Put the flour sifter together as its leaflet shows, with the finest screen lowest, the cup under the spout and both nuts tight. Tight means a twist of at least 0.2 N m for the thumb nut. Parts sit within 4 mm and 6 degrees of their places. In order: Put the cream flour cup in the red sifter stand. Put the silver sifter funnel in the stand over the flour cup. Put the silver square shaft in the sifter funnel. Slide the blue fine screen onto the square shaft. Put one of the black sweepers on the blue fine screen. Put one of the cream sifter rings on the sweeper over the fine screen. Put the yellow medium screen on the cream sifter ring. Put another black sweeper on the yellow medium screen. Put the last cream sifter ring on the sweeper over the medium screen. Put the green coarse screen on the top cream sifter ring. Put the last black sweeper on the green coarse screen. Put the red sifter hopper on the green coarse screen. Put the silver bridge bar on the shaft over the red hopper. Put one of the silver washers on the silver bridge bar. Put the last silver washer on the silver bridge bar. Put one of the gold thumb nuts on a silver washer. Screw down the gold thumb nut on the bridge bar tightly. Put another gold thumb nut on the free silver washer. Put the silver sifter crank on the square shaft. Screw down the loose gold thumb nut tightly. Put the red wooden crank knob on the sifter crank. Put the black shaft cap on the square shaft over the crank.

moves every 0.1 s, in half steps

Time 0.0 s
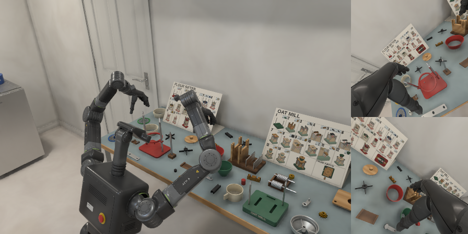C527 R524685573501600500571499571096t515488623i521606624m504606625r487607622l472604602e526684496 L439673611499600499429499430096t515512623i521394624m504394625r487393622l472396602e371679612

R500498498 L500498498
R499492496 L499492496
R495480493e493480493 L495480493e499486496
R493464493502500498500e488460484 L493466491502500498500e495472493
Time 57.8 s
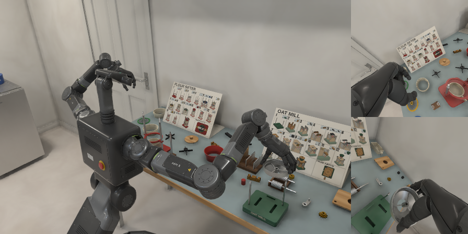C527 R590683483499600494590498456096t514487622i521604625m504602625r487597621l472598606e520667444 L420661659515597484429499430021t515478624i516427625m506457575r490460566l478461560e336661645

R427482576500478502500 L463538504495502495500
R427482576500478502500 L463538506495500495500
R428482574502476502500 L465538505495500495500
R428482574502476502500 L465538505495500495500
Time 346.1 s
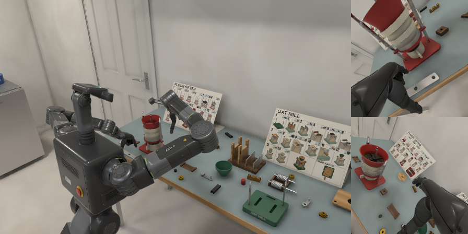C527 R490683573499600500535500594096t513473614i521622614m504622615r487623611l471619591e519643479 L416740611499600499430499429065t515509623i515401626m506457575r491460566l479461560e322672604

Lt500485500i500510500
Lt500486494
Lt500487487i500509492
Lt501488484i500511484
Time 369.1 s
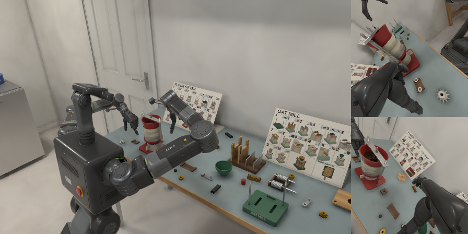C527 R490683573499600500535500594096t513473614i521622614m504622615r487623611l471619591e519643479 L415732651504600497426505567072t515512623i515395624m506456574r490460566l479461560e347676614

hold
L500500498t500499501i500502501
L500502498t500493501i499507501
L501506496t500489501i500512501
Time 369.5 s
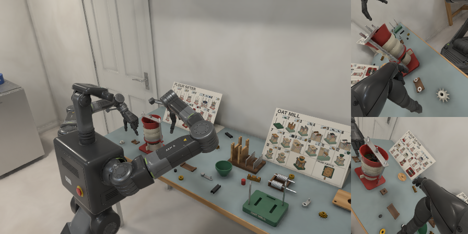C527 R490683573499600500535500594096t513473614i521622614m504622615r487623611l471619591e519643479 L415733651504600497426505567064t515508624i515401625m506456574r490460566l479461560e347677614

L501510496t500485501i500513500
L501514496t500487500i500512500
L500514498t500488500i500512500
L500514498t500487500i500513500
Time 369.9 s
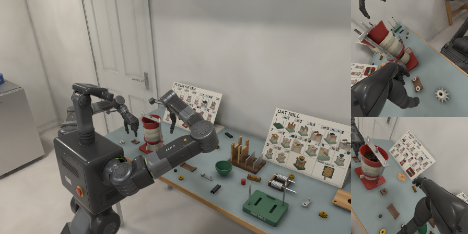C527 R490683573499600500535500594096t513473614i521622614m504622615r487623611l471619591e519643479 L415736651504600497426505567040t515492624i515417625m506456574r490460566l479461560e347678614

L501514496t500486500i500512500
L501516496t500489500i500512500
L503514496t500491500i500511500
L500514498t500492500i500505500
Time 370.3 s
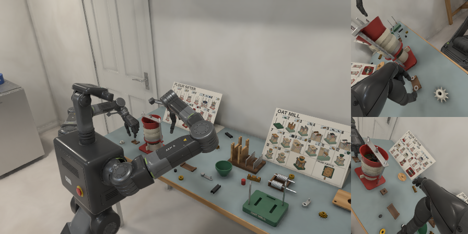C527 R490683573499600500535500594096t513473614i521622614m504622615r487623611l471619591e519643479 L416740650504600497426505567020t515478624i515431625m506456574r490460566l479461560e348679614

L500514498t500496500i500502500
L500512498t500497499i500506499r500500499l500500499
L503508496t500499500i500503500r499500500l500499500
L501504496t500498500r500500499l500499500
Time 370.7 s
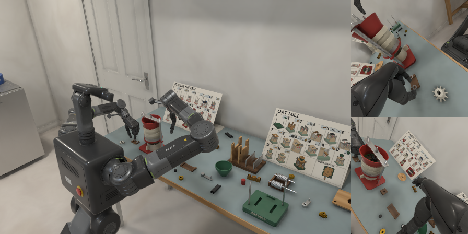C527 R490683573499600500535500594096t513473614i521622614m504622615r487623611l471619591e519643479 L416743650504600497426505567014t515474624i515435625m506456574r490460566l479461559e348681614

L500502498t501490498i501508498m500500498r500500498l500500499
Lt500501500i500501500m500500501r501500500l500501500
Lt500494499i500506499m500500499r500500499l500500499
Lt499503501i499495501m500500502r500500501l500500501
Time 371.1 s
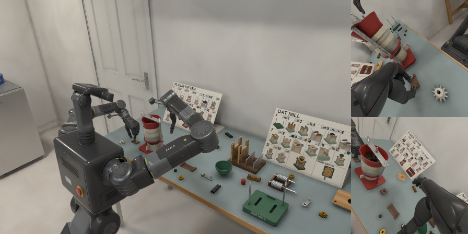C527 R491683573499600500535500594096t513473614i521622614m504622615r487623611l471619591e519643479 L416743651504600497426505567007t515470624i516439625m506456573r490460565l479461559e349681614

Lm500500501
Lr500500501
Lt500503500i500496500
Lt500503500
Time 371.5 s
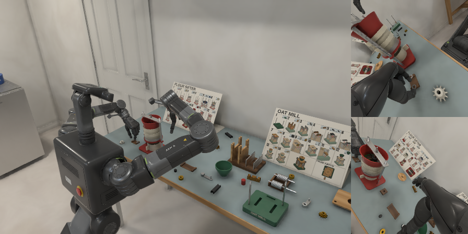C527 R490683573499600500535500594096t513473614i521622614m504622615r487623611l471619591e519643479 L416743651504600497426505567013t515473624i515434625m506456575r490460566l479461560e349681614

hold
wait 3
L499498496
L499500496
L498502498
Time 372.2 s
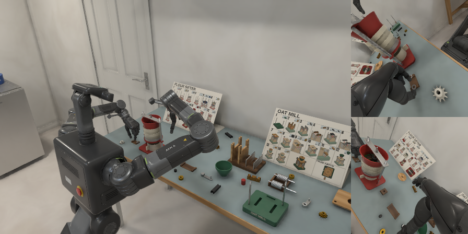C527 R490683573499600500535500594096t513473614i521622614m504622615r487623611l471619591e519643479 L416743650504600497426505567015t515474624i515432625m506456575r490460566l479461560e348681614

L500504498
L500506498
L500506498
L500506498
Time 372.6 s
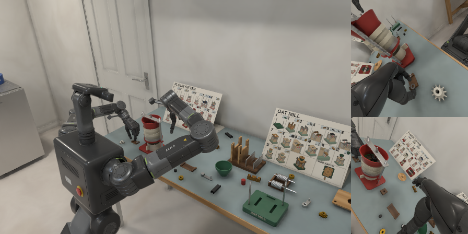C527 R491683573499600500535500594096t513473614i521622614m504622615r487623611l471619591e519643479 L416745651504600497426505567015t515474624i515432625m506456575r490460566l479461560e349682614

L501506496
L499504496
L498504498
hold
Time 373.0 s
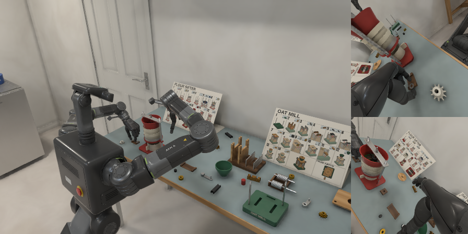C527 R490683573499600500535500594096t513473614i521622614m504622615r487623611l471619591e519643479 L416747651504600497426505567015t515474624i515432625m506456575r490460566l479461560e349682614

hold
hold
Lt500495500i499504500
hold
Li500504500
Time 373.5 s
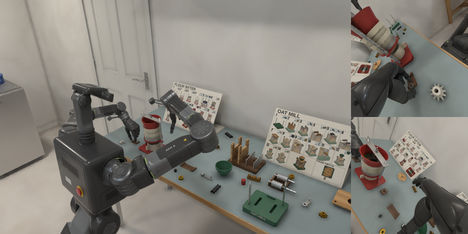C527 R490683573499600500535500594096t513473614i521622614m504622615r487623611l471619591e519643479 L416747651504600497426505567011t515471624i515435625m506456574r490460566l479461560e349683614

Lt500496500i500504500
Li500504500
Lt500497500i500504500
Lt500497500i500505500
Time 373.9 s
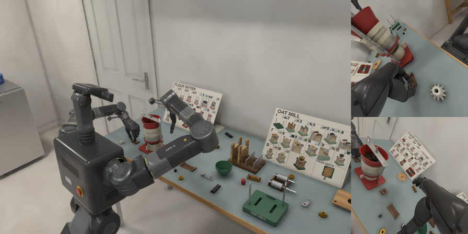C527 R491683573499600500535500594096t513473614i521622614m504622615r487623611l471619591e519643479 L416747651504600497426505567005t515468624i515439625m506456574r490460566l479461560e349683614

Lt501500500i500501500
Lt501497499i501504499m500500498r500500499l500500499
Lm500500497r500500497l501500497
Lt500494499i501505499
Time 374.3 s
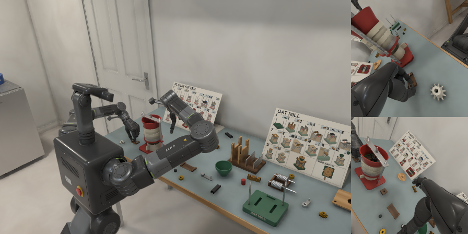C527 R491683573499600500535500594096t513473614i521622614m504622615r487623611l471619591e519643479 L416747651504600497426505567003t516467624i516441625m506456573r490460565l479461559e349683614

L501498496t500496499m500500497r500500497
Lt500497500i500503499m500500497r500499498l500499498
Lm500500497r500499498
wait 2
Lt500499500i500501500m500500501
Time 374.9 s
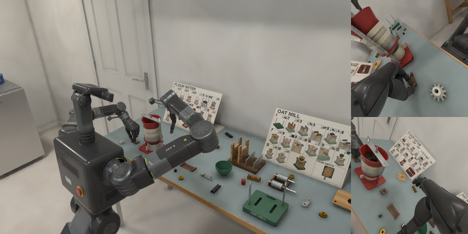C527 R490683573499600500535500594096t513473614i521622614m504622615r487623611l471619591e519643479 L416747650504600497426505567000t515464624i516443625m506456569r490459561l479460555e349683614

Lt500501500i500499500r500500501
Lt500502500i500498500
Lt500503500i500498500
Lt500503500i500497500
Lt500506500i499494500m500500501l500501501
Lt500507500i499492500m500500502r500500502l500500502
